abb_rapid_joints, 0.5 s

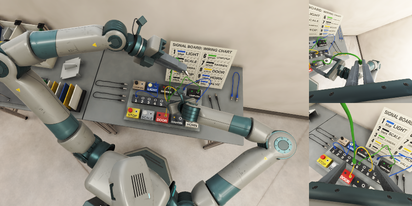R joints 106 28 -91 131 -106 68 -116, 515 27 255, 40 41 -82, 71 -70 0, 100. L joints -15 142 51 110 -14 37 -122, 495 31 607, 33 -77 -54, 10 -54 83, 13. Torso joints 713. Base. Camera 150 -53 1157, 30 17 -94, 50 -87 0
T_ROB_R: MoveAbsJ [105.8,28.3,-90.9,131.2,-106.3,68.1,-116.1], vmax, fine, tool0;
T_ROB_R: g_MoveTo 100.5;
T_ROB_L: MoveAbsJ [-15.4,142.1,51.5,109.7,-14.3,36.9,-122.3], vmax, fine, tool0;
T_ROB_L: g_MoveTo 12.6;
Set_torso [713.5];
Set_base [0.0,0.0,0.0];

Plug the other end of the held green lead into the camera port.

T_ROB_R: MoveAbsJ [105.8,28.4,-90.9,131.3,-106.4,68.1,-116.0], vmax, fine, tool0;
T_ROB_L: MoveAbsJ [-20.8,141.8,55.7,108.0,-14.8,35.9,-128.5], vmax, fine, tool0;
T_ROB_L: g_MoveTo 0.0;
